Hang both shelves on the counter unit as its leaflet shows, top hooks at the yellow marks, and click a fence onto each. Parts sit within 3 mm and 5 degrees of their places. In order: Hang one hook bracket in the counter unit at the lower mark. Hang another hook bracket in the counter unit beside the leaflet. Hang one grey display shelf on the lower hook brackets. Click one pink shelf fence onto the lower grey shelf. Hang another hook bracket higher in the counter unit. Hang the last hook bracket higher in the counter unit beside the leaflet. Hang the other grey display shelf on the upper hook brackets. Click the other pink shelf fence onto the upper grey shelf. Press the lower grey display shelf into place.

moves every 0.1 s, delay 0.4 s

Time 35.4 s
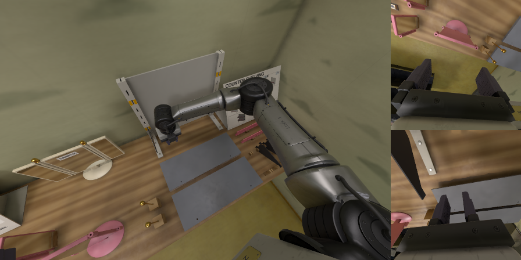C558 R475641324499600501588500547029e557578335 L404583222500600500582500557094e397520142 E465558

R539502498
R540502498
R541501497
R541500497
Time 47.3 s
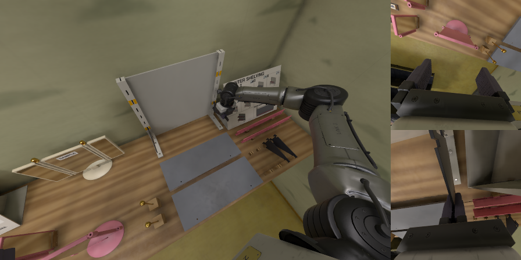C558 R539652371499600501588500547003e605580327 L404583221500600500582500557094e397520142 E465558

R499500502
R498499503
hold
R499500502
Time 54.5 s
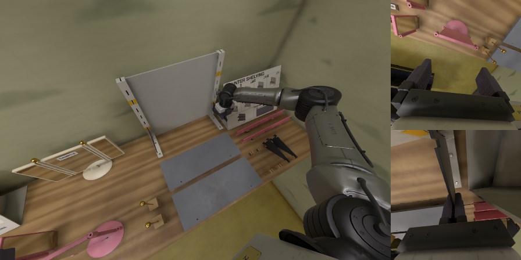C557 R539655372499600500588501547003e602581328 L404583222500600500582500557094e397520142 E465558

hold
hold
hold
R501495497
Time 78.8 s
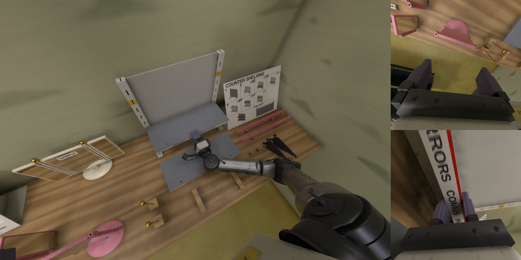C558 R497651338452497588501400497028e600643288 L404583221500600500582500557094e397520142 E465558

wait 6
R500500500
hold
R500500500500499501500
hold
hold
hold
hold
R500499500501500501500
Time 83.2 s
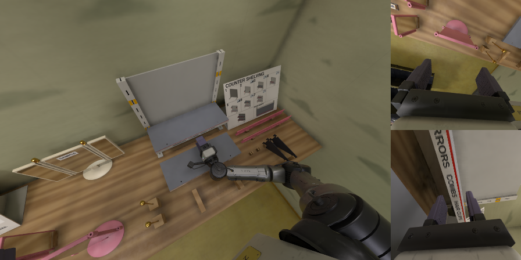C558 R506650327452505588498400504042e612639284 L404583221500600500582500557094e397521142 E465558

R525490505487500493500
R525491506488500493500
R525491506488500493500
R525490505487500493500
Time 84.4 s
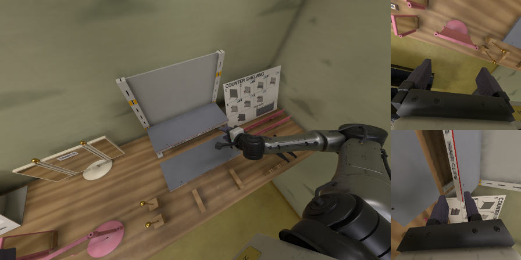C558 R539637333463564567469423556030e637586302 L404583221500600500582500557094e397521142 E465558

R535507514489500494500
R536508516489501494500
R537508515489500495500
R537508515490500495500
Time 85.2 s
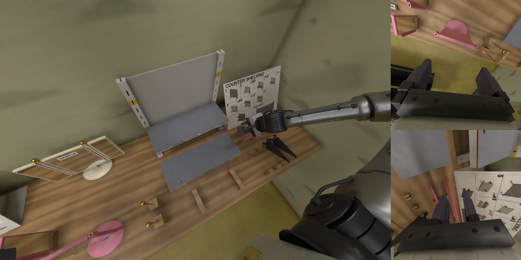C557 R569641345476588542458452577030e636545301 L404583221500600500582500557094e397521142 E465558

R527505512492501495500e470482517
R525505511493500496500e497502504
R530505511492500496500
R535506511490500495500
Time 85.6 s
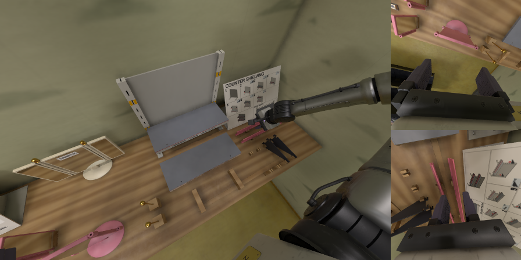C558 R585644351484595528455468583030e623531308 L405583221500600500582500557094e397520142 E465558

R536508513489500495500
R534509514489500495500
R529514511491500495500e507527503
R524519508493500496500
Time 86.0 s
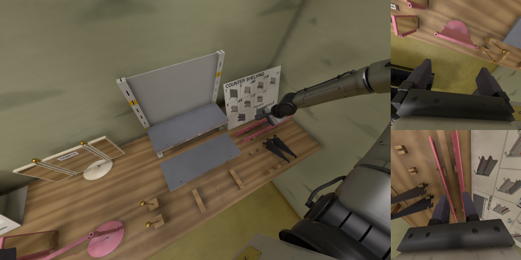C557 R597646357490598516454481587030e627537307 L405584221500600500582500557094e397521142 E465558

R515525504
R506528501499500499500
R501525499e505526499
R500518500
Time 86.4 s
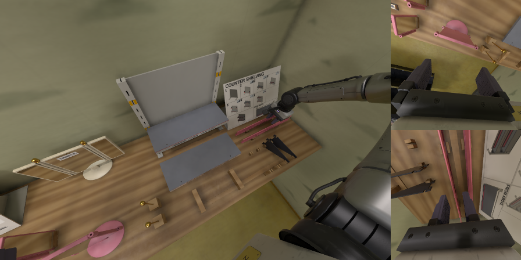C558 R611651362497600502453497588030e632550307 L404584222500600500582500557094e397521142 E465558

R501509501
hold
hold
R499500500
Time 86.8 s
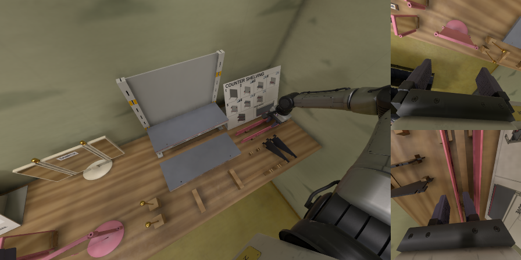C558 R614662362498600499453500588030e635562306 L404584221500600500582500557094e397521142 E465558

hold
hold
hold
R500503500
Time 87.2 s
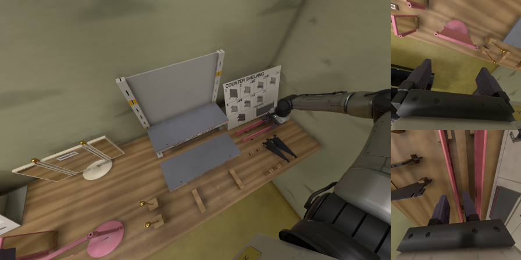C558 R614663363499600499453500588030e635562306 L404583222500600500582500557094e397520142 E465558

R500506500
R500510500e499507502
R501513500e494502508
R500515500
R500516499500501499500
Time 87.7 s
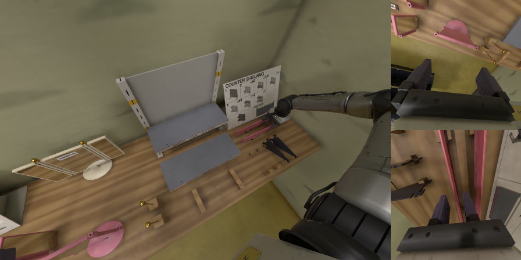C557 R614664363499600499453500588030e636564306 L404583222500600500582500557094e397520142 E465558

R500517499
R500515500
R500511500
R500508499
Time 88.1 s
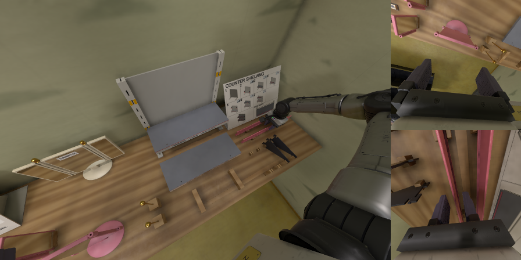C558 R614671362499600499453500588030e632565310 L404583222500600500582500557094e397520142 E465558

hold
R500501500
hold
hold
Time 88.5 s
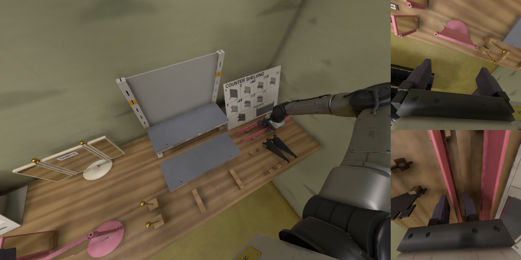C557 R614676362499600499453500589030e628567313 L404583221500600500582500557094e397521142 E465558

R500500500500500500470
hold
hold
hold
hold
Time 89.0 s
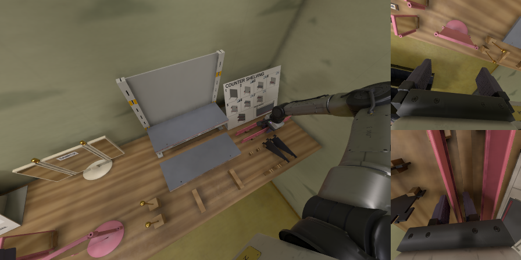C558 R614676362499600499454500589030e627567314 L404583221500600500582500557094e397521142 E465558

hold
hold
hold
hold
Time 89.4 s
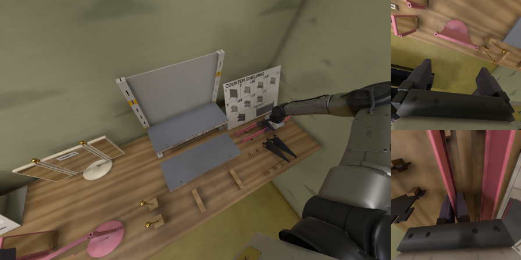C558 R614676362499600499453500589004e627567314 L404583221500600500582500557094e397521142 E465558

hold
R500494500
R500486500
R500478500e522504479
R500474499e534524463
R497472498e536548453
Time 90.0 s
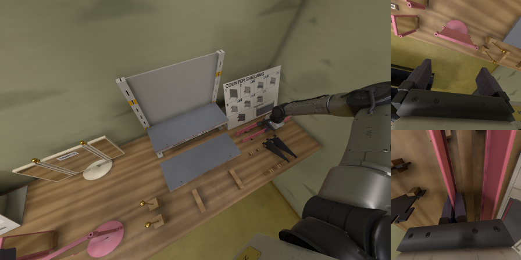C558 R614675362499600499453500588003e628566313 L404583221500600500582500557094e397521142 E465558

R496469497
R491468497
R489470496
R481476494
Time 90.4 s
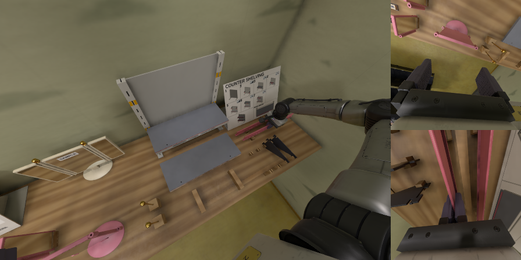C557 R614665362500600499454500589003e641577298 L405584221500600500582500557094e397521142 E465558

R474483490
R469487488
R466488488
R465488487
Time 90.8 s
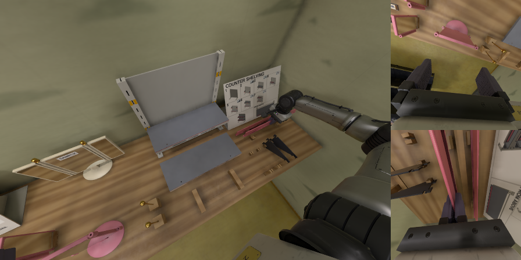C557 R608652360499600500454500589003e645584291 L405583222500600500582500557094e397521142 E465558

R465488487500500501500
R465489487
R465489487
R464489487
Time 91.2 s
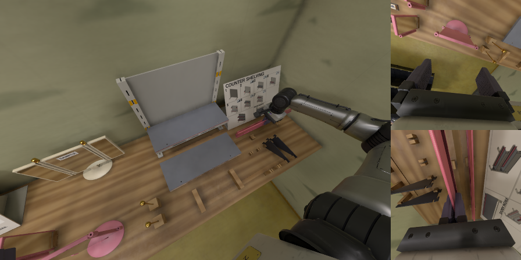C558 R592646353500600500454500589003e644582293 L404583222500600500582500557094e397520142 E465558

R464489487500499501500
R464488487
R465488488e481471522
R464490490
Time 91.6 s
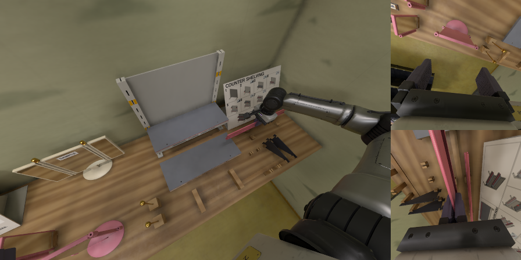C558 R579642348499600500454500589003e641575300 L404583222500600500582500557094e397520142 E465558

R462493491e470470526
R461494492
R462495493
R462496495
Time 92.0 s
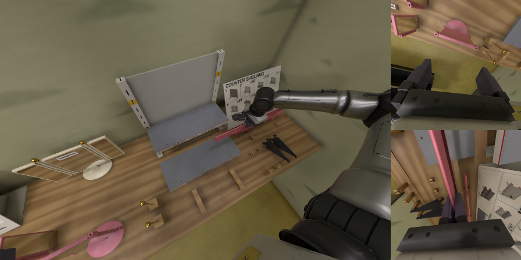C558 R563637343499600500453499588003e632561309 L404583221500600500582500557094e397521142 E465558

R462497496e456474522
R461498497
R460499497e453480517
R461499497
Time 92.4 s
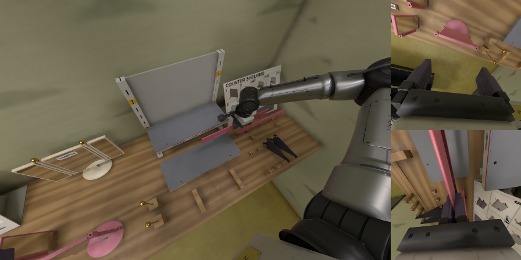C559 R549636337499600500457500590003e617551314 L402584224500600500584500554094e391522145 E465558

R461498497
R461498497
R461499497
R462499497
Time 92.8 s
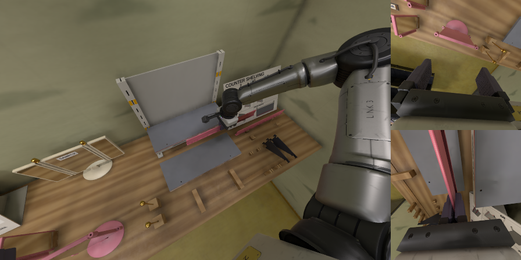C557 R529635338499600500453499588003e596541327 L404583221500600500582500557094e397521142 E465558

R462500497
R465503499
R470508502
R478510503
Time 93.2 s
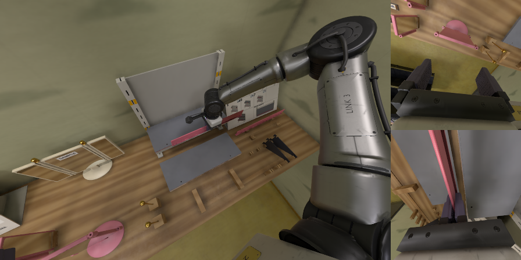C558 R511634336498600500453499588003e578539331 L404583221500600500582500557094e397520142 E465558

R484508502
R491504501e487499500
R497502501
hold
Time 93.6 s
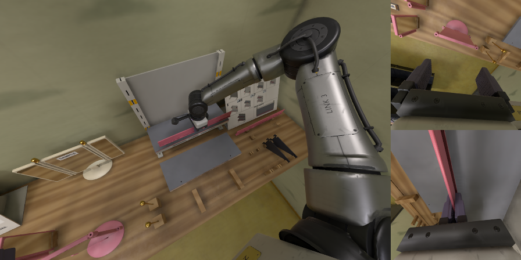C558 R500637336499600500453500588003e565541332 L404583221500600500582500557094e397520142 E465558

hold
hold
hold
R500499500
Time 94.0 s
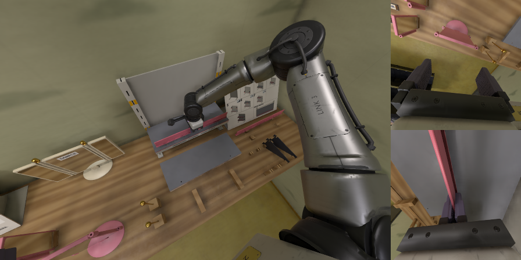C558 R497639337498600500453499588003e561542332 L404584222500600500582500557094e397521142 E465558

Re501500499 L500503500e500504500
R500499500e502502498 L500507500e500508500
Re504505498 L500511500e500512500
Re506506497 L500514500e501514500
Re506508497 L500517500e501517500
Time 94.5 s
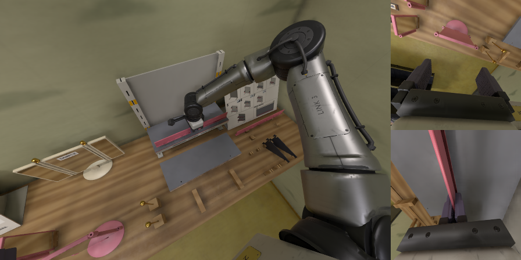C558 R497639337498600500453499588003e562542332 L404584222500600500582500557094e397521142 E465558

Re506509497 L500518500e500519500
Re506509497 L500518500e500519500
Re506509497 L500518500e500518500
Re505509497 L500517500e500517500
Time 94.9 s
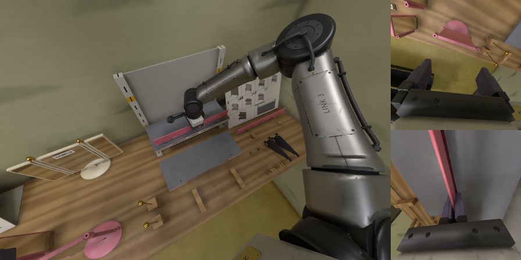C558 R503637339498600500455499589003e569543332 L407588226500600500584500555094e398525147 E465558

Re504507497 L500514500e500514500
R500500500e503506498 L500510500e500511500
L500506500
hold
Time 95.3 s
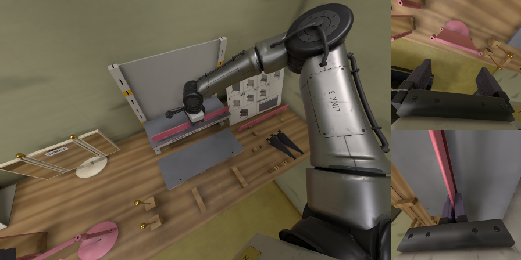C558 R495624339498600500454499589003e564534330 L400583225500600500583500556094e391520145 E465558

hold
hold
hold
hold
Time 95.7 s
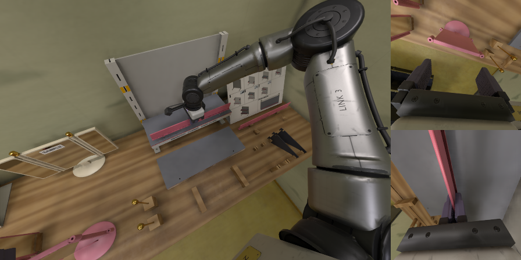C558 R498624338498600500454499589003e568535329 L404586224500600500583500556094e395523144 E465558

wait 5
R500501500
R499502500
R499503500
R499504501501500499500
R500504501
hold
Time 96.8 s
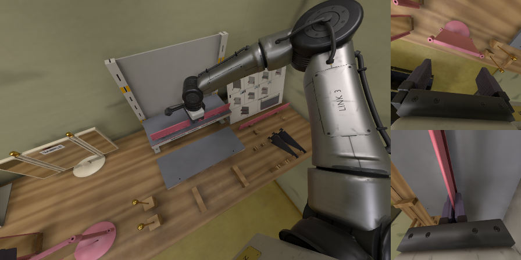C558 R498625338498600500454499589003e567536330 L404586224500600500583500556094e395523144 E465558

R500501500
hold
hold
hold
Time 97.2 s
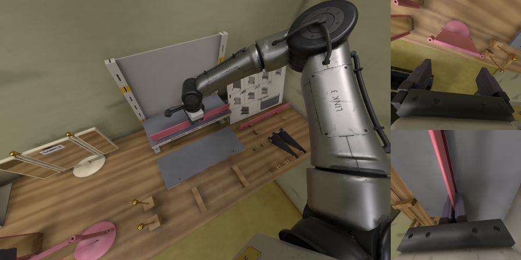C558 R498626338499600501454499589003e566536330 L404586224500600500583500556094e395523144 E465558

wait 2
R499501500
R499502500
R500503500
R501503500
hold
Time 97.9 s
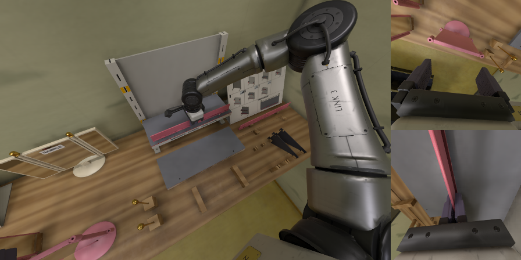C558 R497627338499600501454499589003e566536330 L404586224500600500583500556094e395523144 E465558

R500502500
R500503500
R500503500
R500502500
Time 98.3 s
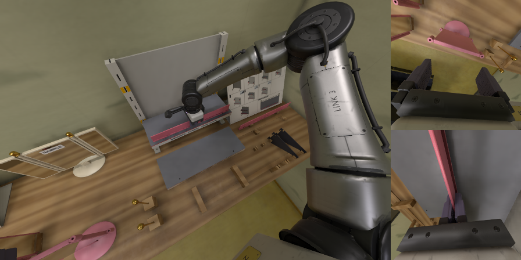C558 R498628338499600501454499589003e566537330 L404586224500600500583500556094e395523144 E465558

R499502500
R499502500
R500502500
R500502500
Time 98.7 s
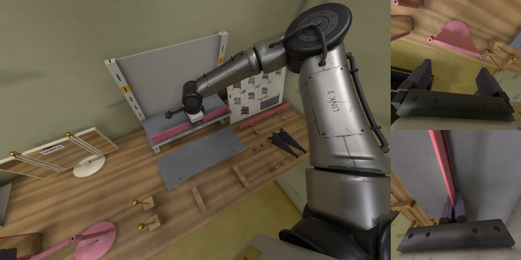C558 R498629338499600501454499589003e565537330 L404586224500600500583500556094e395523144 E465558

R500502500
R500502500
R500503500
R500504500
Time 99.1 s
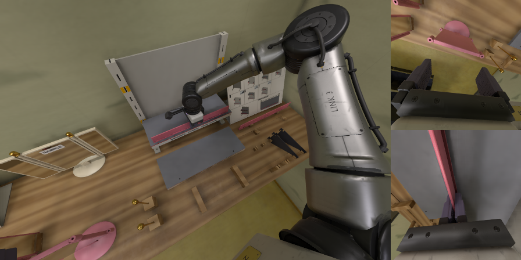C558 R497630338499600500454499589003e565538330 L404586224500600500583500556094e395523144 E465558

hold
hold
hold
hold
hold
